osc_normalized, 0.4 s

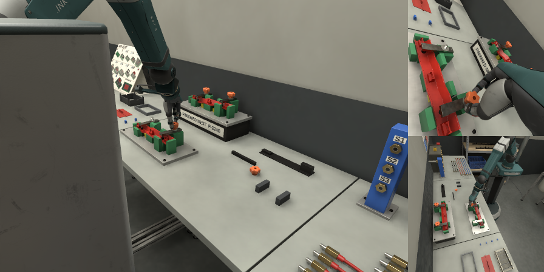R 491 -477 89, -1 -1 -100, 67 -74 0, 14, tips 14 28 124, 15 69 125, 7 45 63. Base. Camera -302 -76 445, 75 -51 -42, -55 -83 3

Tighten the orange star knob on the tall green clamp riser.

[0.000, 0.000, 0.000, 0.000, 0.000, 0.000, 0.30, 0.008, -0.086, 0.002, 0.000, 0.081, 0.002, 0.000, -0.011, 0.046, 0.000, 0.000, 0.000]
